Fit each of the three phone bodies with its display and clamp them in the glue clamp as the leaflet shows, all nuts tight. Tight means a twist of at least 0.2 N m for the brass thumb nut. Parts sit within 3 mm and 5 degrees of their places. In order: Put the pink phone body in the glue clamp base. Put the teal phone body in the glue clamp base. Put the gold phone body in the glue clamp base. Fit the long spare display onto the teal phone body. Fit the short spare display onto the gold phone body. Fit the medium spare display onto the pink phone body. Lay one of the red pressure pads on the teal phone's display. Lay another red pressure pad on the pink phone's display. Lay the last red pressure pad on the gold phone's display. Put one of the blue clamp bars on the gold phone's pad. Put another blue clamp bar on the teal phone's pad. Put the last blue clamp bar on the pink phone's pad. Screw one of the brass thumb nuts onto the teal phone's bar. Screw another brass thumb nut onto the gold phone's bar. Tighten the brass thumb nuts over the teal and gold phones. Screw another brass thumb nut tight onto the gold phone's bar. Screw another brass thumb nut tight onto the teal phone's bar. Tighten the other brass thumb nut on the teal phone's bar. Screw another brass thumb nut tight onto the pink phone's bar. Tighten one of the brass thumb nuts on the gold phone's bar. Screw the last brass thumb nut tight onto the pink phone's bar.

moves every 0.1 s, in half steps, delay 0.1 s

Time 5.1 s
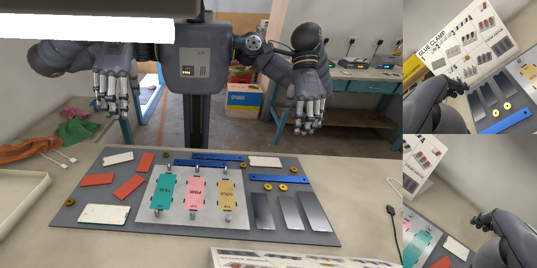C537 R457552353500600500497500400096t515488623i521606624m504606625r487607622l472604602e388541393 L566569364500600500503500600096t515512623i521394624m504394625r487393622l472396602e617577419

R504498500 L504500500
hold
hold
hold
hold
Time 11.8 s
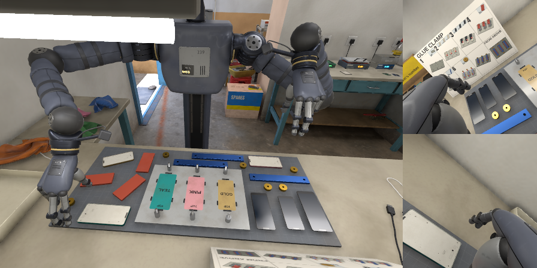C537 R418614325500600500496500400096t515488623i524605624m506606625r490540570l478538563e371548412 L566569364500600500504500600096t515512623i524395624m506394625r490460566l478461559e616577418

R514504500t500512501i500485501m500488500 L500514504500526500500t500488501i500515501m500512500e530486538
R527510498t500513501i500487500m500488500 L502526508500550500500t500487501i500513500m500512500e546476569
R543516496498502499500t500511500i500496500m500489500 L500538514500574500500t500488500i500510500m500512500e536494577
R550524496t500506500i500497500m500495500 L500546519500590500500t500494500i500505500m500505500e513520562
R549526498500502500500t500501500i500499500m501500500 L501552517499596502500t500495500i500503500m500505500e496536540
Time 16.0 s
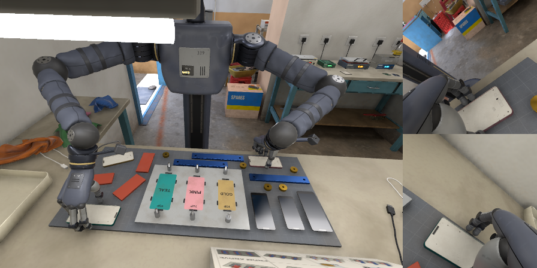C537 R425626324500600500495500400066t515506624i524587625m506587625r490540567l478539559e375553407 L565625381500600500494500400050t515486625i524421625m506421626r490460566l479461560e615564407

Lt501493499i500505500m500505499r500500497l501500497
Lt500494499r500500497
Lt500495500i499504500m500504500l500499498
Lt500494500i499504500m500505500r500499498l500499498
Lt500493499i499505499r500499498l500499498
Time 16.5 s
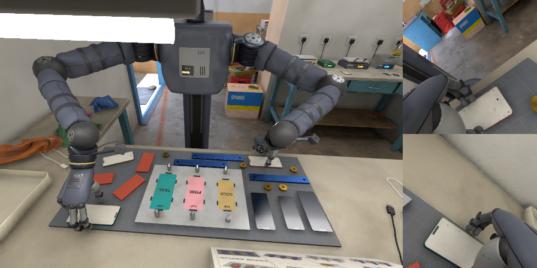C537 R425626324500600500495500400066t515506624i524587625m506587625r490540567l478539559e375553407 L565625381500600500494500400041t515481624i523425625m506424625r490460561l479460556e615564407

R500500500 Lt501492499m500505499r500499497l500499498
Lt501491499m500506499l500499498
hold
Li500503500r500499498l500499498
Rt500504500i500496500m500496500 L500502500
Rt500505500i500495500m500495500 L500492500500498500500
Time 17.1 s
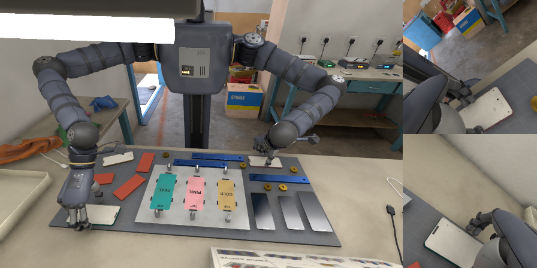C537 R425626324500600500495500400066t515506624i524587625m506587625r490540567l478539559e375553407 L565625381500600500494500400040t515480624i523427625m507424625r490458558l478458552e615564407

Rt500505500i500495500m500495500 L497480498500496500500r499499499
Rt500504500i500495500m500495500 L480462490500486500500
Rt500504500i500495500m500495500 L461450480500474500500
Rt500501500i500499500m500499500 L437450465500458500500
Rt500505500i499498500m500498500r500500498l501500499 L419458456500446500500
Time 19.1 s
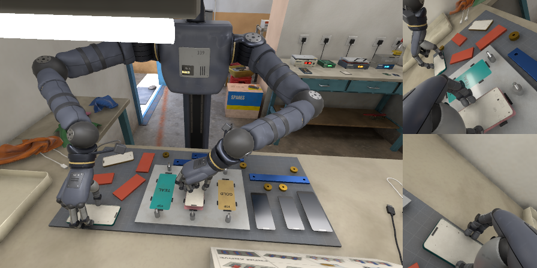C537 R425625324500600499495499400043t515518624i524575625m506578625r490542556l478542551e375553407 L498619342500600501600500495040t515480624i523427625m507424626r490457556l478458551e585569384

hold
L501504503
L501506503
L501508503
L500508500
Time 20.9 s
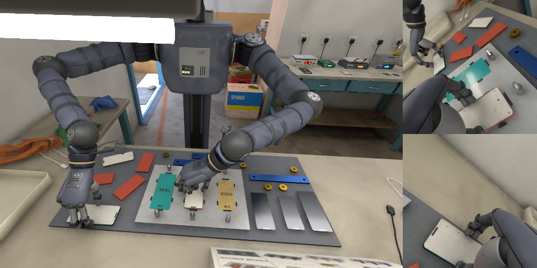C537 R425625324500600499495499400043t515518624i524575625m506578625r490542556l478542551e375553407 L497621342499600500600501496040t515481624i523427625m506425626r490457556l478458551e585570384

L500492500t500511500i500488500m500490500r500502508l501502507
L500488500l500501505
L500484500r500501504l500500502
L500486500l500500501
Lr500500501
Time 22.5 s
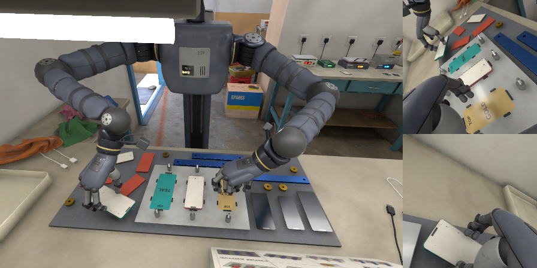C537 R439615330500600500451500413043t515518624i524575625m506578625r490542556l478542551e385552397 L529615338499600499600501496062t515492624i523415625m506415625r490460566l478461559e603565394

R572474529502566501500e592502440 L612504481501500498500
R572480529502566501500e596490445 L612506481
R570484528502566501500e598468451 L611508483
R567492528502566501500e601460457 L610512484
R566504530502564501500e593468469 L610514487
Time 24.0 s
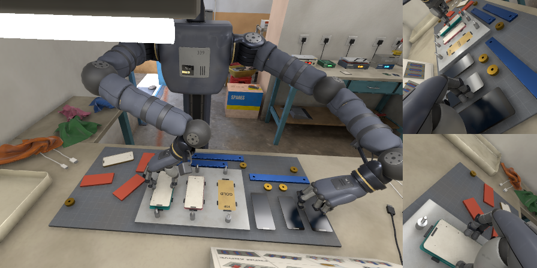C537 R473619344500600500400500505043t515518624i524575625m506578625r490542556l478542551e431548377 L588622330500600500600500495062t515492624i523415625m506415625r490460566l478461559e611563401

R500504500 L500506500
R500508500500502500500 L500514500
R500510500 L498516499
R500508500 L498510499
R499506502 L498506499
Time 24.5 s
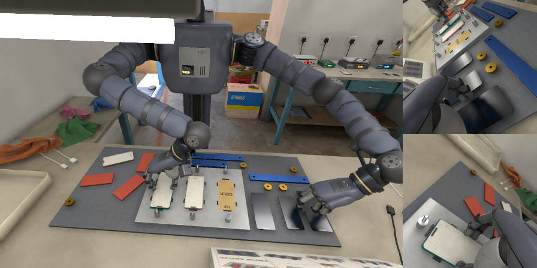C537 R473621344500600500400500506043t515518624i524575625m506578625r490542556l478542551e432549377 L587625330500600500600500495062t515492624i523415625m506415625r490460566l478461559e610564401

L500502500
hold
hold
R498504499 Lt500495500i500504500m500504500
Li500505500m500505500
R499506497 Lt500495500i500505500m500505500
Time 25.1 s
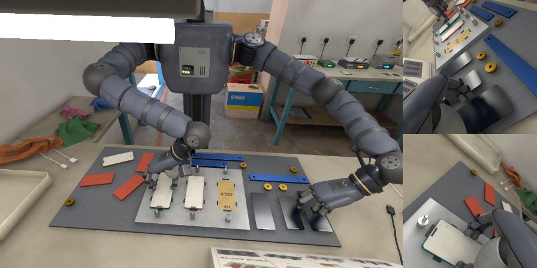C537 R473621344500600500400500506043t515518624i524575625m506577625r490542556l478542551e432549377 L587625330500600500600500495057t515489624i523417625m506417625r490460566l478461559e610564401

Lt500496500i500505500m500505500
R498502499 Lt500496500i500505500m500505500
Lt500499500i500501500m500501500
R498502499 Lt500495500i500501500m500501500r500500499l501500499
Lt500493499i500502500m500502499r500500497l501500498
Lt500492499i500504500m500504499l501500497
Lm500505499r500500497
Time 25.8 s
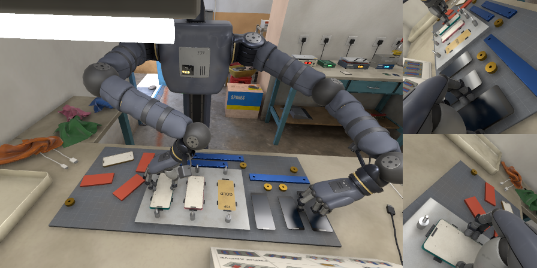C537 R473621344500600500400500506043t515518624i524575625m506577625r490542556l478542551e432549377 L587625330500600500600500495049t515485624i524421625m506421625r490460565l479461558e610564401

Lt500494500i500505500r500499497l500500498
Lt500494500i500505500m500505500l500499498
Lt500494499i500505499r500499498
Lt500492499m500505499r500499498l500499498
Lt501491498i499503499r500499497l500499498
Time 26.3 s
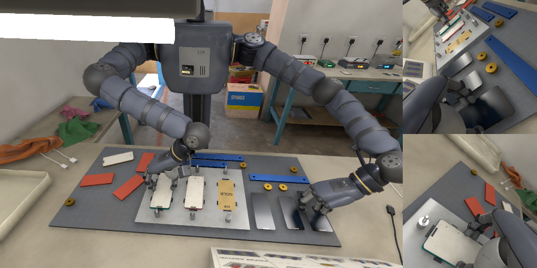C537 R472621344500600500400500506043t515518624i524575625m506577625r490542556l478542551e432549377 L587624330500600500600500495040t515480624i524427625m506424625r490459560l479460555e610564401

Lm500506499l500499498
hold
Lr500499498l500499498
hold
Rt501504500i500501500m500498500r500500502l500499501
Rt500495500i500508500m500505500r501497503l501499503
R501498498t500489500i500512500m500510500r500499505l501498507
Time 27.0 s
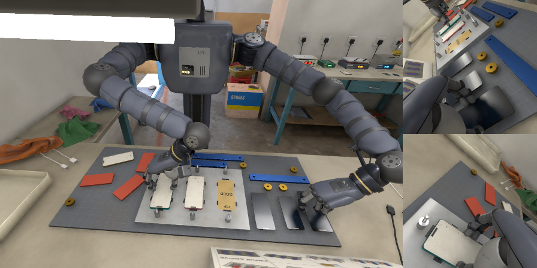C537 R472621344500600500400500506043t515518624i524575625m506577625r490542557l478541551e432549377 L587624330499600500600501495040t515480624i523427625m506424625r490457556l478458551e610564401

R501494498t500488500i500511500r500499504l501499504
R501488498t500491500r500500503
R500484500t500497500r500500502l500500502
R500488500r500500502
Rr500500502
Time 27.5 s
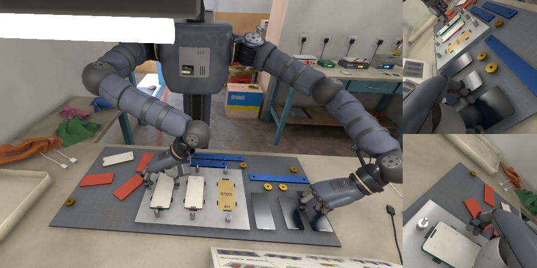C537 R472619344500600500400500506066t515506624i524587625m506587625r490540563l479540557e431548377 L587624330499600500600501495040t515480624i523427625m506424625r490457556l478458551e610564401

Rt500501500r500500502l500500501
Rr500500502
R497498501500496500500t500504500i500496500m500496500l501500501
R486492510500482500500i500498500m500498500
R469486523500464500500t501508500i500495500m500496500r500500498l501500499
R448488538500440500500t500501500i500499500m500499500r500499500l500499500e417460516 Le500502500
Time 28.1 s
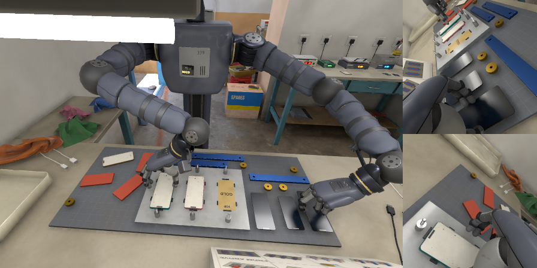C537 R471618345500600500400500501061t515509624i524585625m506585625r490540566l479539559e429546377 L587624330499600500600501495040t515480624i523427625m506424625r490457556l478458551e610564401

R429492552500420500500t500505500i500496500m500496500r500500499e395452528
R421498561500408500500t500498500i500501500m500500501r500500501l500500501
R420500563502404501500i500501500m500501500
R417504563502404501500i500501500e365468582
R418506562502406501500e359472607
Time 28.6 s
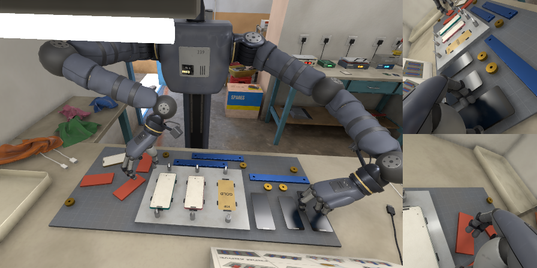C537 R453616358500600500425500434056t515511624i524583625m506583626r490540566l479539560e400536386 L587624330499600500600501495040t515480624i523427625m506424625r490457556l478458551e610564401

R420508563500406500500e358486637
R423508562500408500500e366498666
R433510557500420500500e393510669
R444512547500432500500
R451516540502440501500
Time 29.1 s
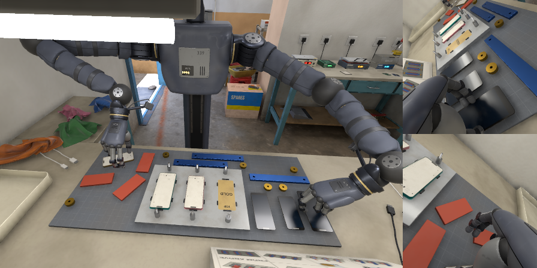C537 R432618374500600500498500400058t515510624i524583625m506584625r490540566l479539560e365533423 L587624330500600500600500495040t515480624i523427625m506424625r490457556l478458551e610564401

R459518531500452500500
R469518523500464500500
R483512513500480500500
R495506504500492500500
hold
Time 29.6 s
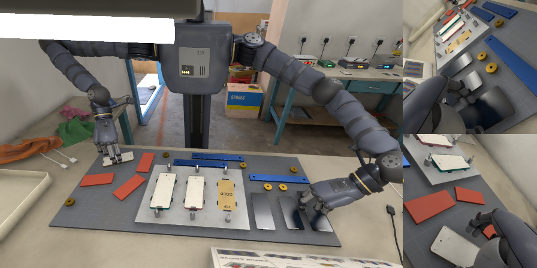C537 R423622381500600499536499407058t515510624i524583625m506584625r490540566l479539560e356542450 L587624330500600500600500495040t515480624i523427625m506425625r490457556l478458551e610564401

hold
R498506499
R498514499
R501516498e499502490
R501512498e499504494
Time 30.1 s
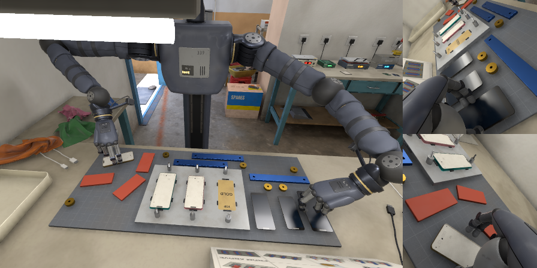C537 R423624381500600499537500407058t515510624i524583625m506584625r490540566l479539560e356542450 L587624330499600500600501495040t515480624i523427625m506424625r490457556l478458551e610564401

R501506498e499504497
hold
hold
hold
Rt500505500i500495500m500495500
hold
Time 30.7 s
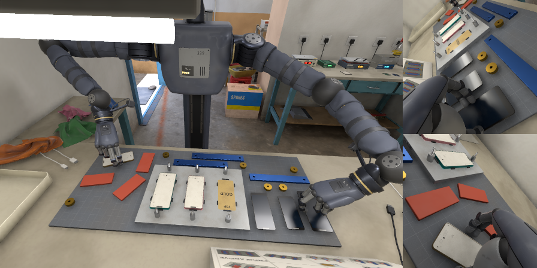C537 R423626381500600499537500407058t515510624i524583625m506583625r490540566l479539560e356543449 L587624330499600500600501495040t515480624i523427625m506424625r490457556l478458551e610565401

Rt500505500i500495500m500495500
Rt500504500i500495500m500495500
Rt500504500i500495500m500495500
Rt499500500i500499500m500499500
Rt500504500i500499500m500499500r500500499l500500499
Rt501507499i499498500m500498499r500500497l500500498
Rl500500497
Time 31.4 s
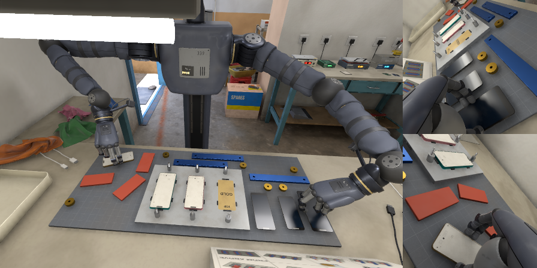C537 R423625381500600499537499407046t515516625i524577625m506577625r490540565l479539559e356543449 L587624330499600500600501495040t515480624i523427625m506424625r490457556l478458551e610565401

R500502500t501507499i500495499m500496499r500500497
Rt500506499r500500497l501501498
Rm500496500r500501498l501501498
Rt500505500i500496500m500496500r500501498l500501498
Rt500506499m500495499r500501498l500500498
Rt500508499i499496500m500495499r500501498l500500498
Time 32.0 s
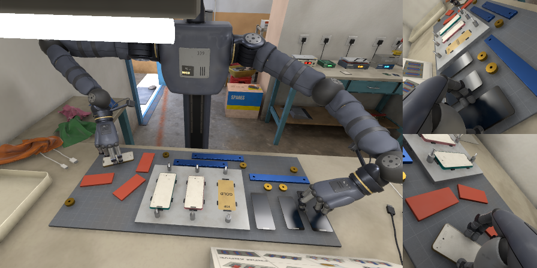C537 R423625381500600499537499407036t515522624i524572625m506574625r490541560l479540555e356543449 L587624330499600500600501495040t515480624i523427625m506424625r490457556l478458551e610565401

hold
Rr500501498l500501498
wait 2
R500494500r499501498l500501499
R504482498502498501500
R520468491500492500500e500498493
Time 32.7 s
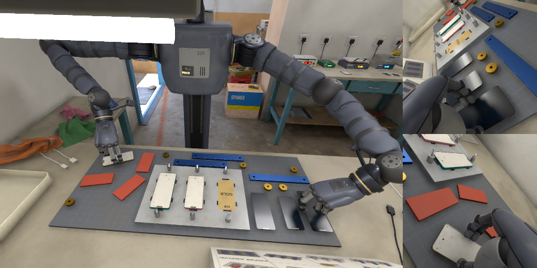C537 R423624381500600500537500407036t515522624i523572625m506574625r490543556l478542551e356543450 L587624330499600500600501495040t515480624i523427625m506424625r490457556l478458551e610565401

R541460484500486500500e504496472 Le498502499
R564458474502480501500e509492437
R584460465500472500500e519490410
R594466460500470500500
R598474461500468500500
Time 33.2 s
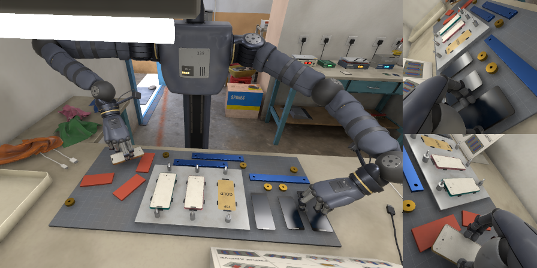C537 R438614375500600500553500415036t515522624i523572625m506574625r490543556l478542551e359541438 L587624330500600500600500495040t515480624i523427625m506424625r490457556l478458551e610565401

R599480459500468500500
R599482459499468497500
R599488459499468497500e568472401
R601492457500468500500e574474405
R602494456500468500500e582478412
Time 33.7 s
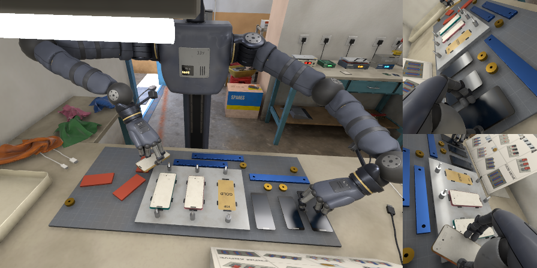C537 R465610365500600500575500434036t515522624i523572625m506574625r490543556l478542551e373535409 L587624330500600500600500495040t515480624i523427625m506424625r490457556l478458551e610564401

R602494458498468499500e584484423
R599494456498468499500
R596500457500468500500
R598504458498468499500
R601506460498468499500
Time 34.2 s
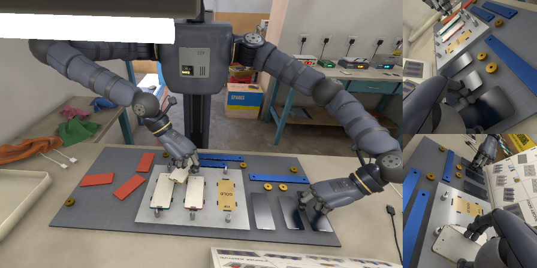C537 R492609354499600500591501460036t515522624i523571625m506574625r490543556l478542551e397531389 L587624330499600500600501495040t515480624i523427625m506424625r490457556l478458551e610565401

R598510461500468500500
R596514461500468500500e595552463
R590524462498470499500e590558474
R580534468498474499500e587560482
R554540478498482499500e565550491
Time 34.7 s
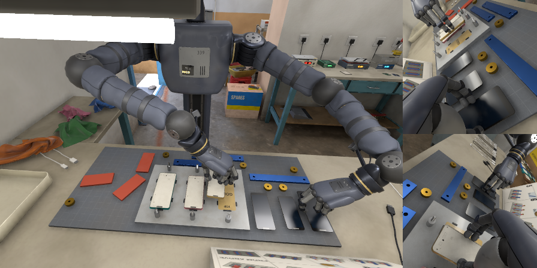C537 R517614344499600500599501487036t515522624i523571625m506574625r490543556l478542551e422543378 L587624330499600500600501495040t515480624i523427625m506424625r490457556l478458551e610564401

R530536486498490499500e540532497
R509522494498496499500
R501508498
hold
hold
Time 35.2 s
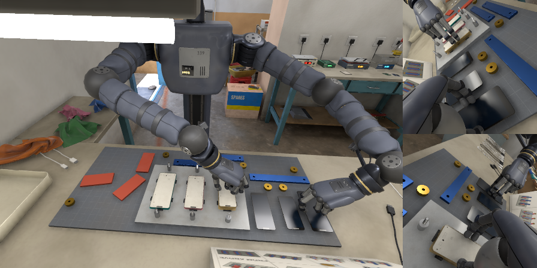C537 R523620342500600500600500494036t515522624i523571625m506574625r490543556l478542551e432552377 L587624330499600500600501495040t515480624i523427625m506424625r490457556l478458551e610565401

R500504500500502500500
R501506498500504500500
R500506500
R500504500
R501506498
R501508498
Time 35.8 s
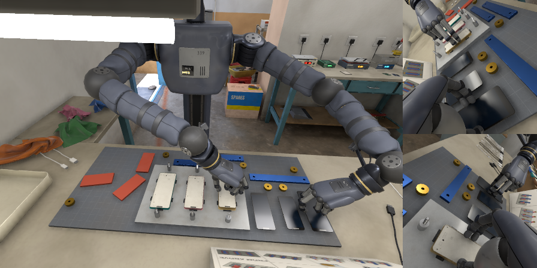C537 R523621342500600500600500492036t515522624i523571625m506574625r490543556l478542551e432552377 L587624330499600500600501495040t515480624i523427625m506424625r490457556l478458551e610565401

hold
R500504500
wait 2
Rt501507499i500499500m500496499r500500501
R500502500t501499500i500504500m500501500r500498503l501498503
R501498498t501491500i501510500m500507500r501497506l501498506
R501496498t500488500i501512500m500509500r500498508l501498507
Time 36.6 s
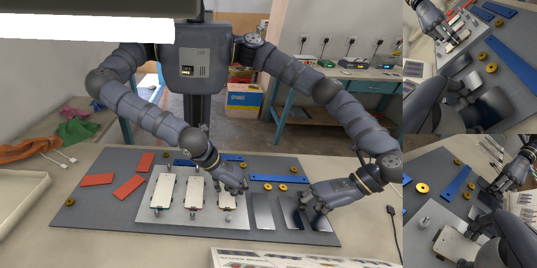C537 R523621342500600500600500492037t515522624i523573625m506575625r490541558l478541553e432553377 L587624330499600500600501495040t515480624i523427625m506424625r490457556l478458551e610565401

R501488498t500489500
R500484500t500495500l500499502
R500488500t500499500r500500502l500500501
Rl500500501
hold
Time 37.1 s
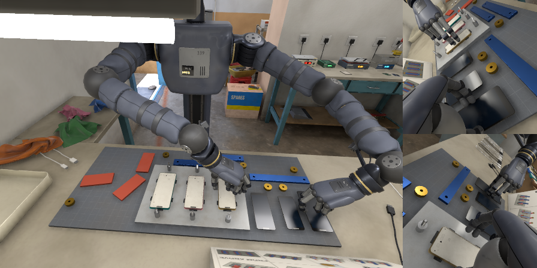C537 R523619342500600500600500492058t515510624i524583625m506583625r490540566l479539559e432551377 L587624330499600500600501495040t515480624i523427625m506424625r490457556l478458551e610565401

hold
Rt500499500i499501500m500499500
Rt500495501i498507501m499490497
Rt500487501i495515501m498471481
Rt500482499i494518499m499465462
Rt500484498i493513497m501475460
hold
